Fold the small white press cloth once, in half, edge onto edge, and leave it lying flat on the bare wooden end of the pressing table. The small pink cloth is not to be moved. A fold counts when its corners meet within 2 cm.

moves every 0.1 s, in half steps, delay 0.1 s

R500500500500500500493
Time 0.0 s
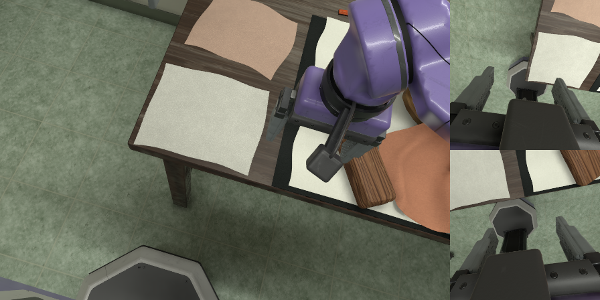C569 R539606292500600500596500472094e585545222 L471603350500600500596500472094e426530282

R496512509 L494500501
R488532523500502500489 L486500504
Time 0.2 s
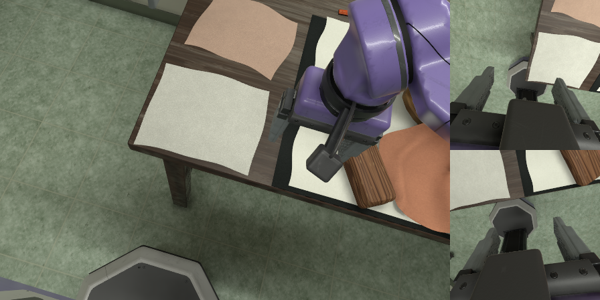C569 R539606292500600500596500472087e585545222 L471603350500600500596500472094e426530282

R478558541500504500500 L468500509
R468582556500504500488 L449500516
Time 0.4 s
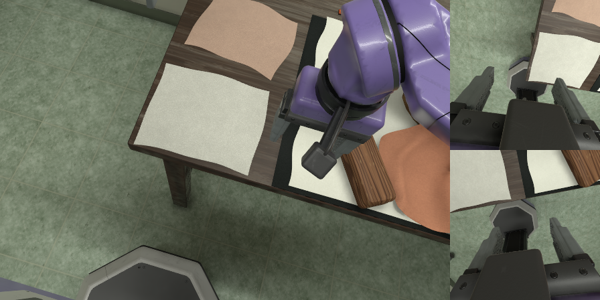C569 R538608294500600500596500471076e585545223 L470602351500600500596500472094e426530282

R465600562500506500500 L428500524
R464612565500506500493 L412500528
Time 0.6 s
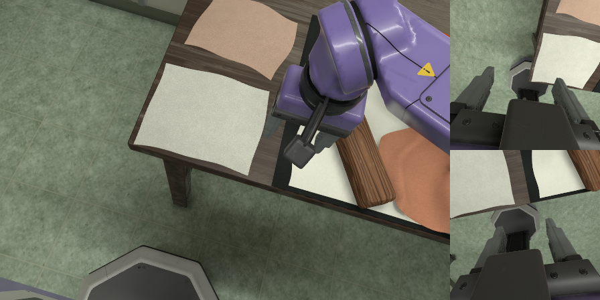C569 R536615298500600499595500470064e583546229 L466602352500600500596500472094e424529282

R465618560503506501500 L402500530
R470622555503506501500 L397500530
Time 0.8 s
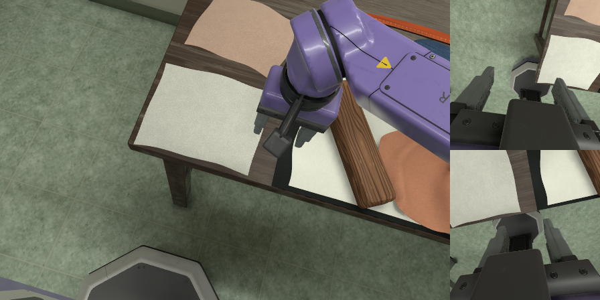C569 R533624303500600499595499468057e581548236 L459603354500600500596500472094e421529282

R474622547503506501500 L401500528
R478616538503506501500 L410500525
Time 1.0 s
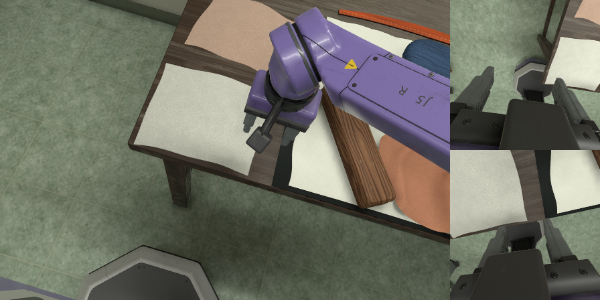C569 R530634308500600499594499467057e579551243 L451602357500600500596500472094e416528283

R484602528 L426500520
R489584520503504501500 L446500515
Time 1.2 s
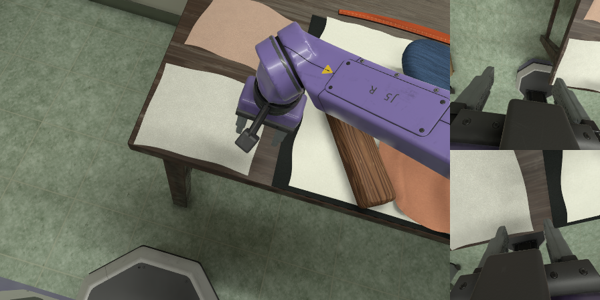C569 R529643311500600499594499465057e577555249 L443603359500600500596500472094e412528283

R494560513 L467500510
hold
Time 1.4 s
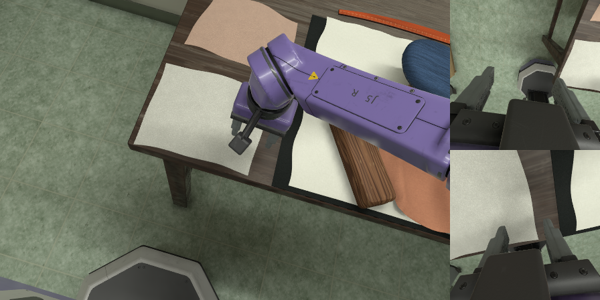C569 R528650312500600500593500464057e576558253 L439603360500600500596500472094e410529283

hold
R500504500 L497500499
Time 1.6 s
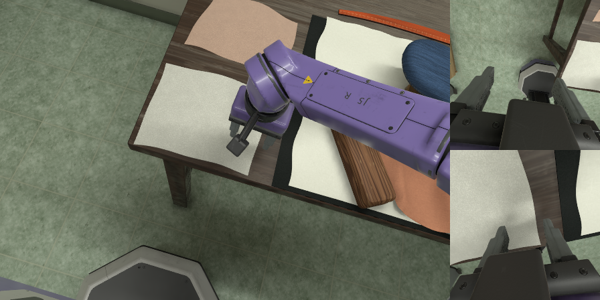C569 R527653313500600500593500464057e575560255 L438603360500600500596500472094e409529284

hold
hold
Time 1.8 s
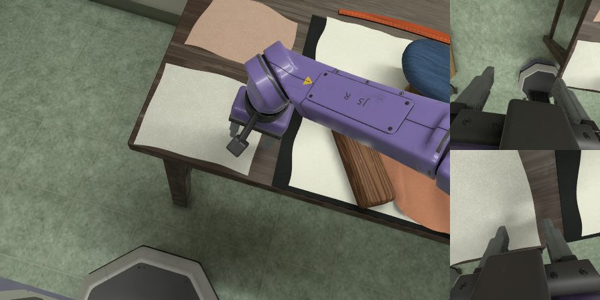C569 R527653313500600500593500464057e575560255 L438603360500600500596500472094e409529284

hold
R500506500
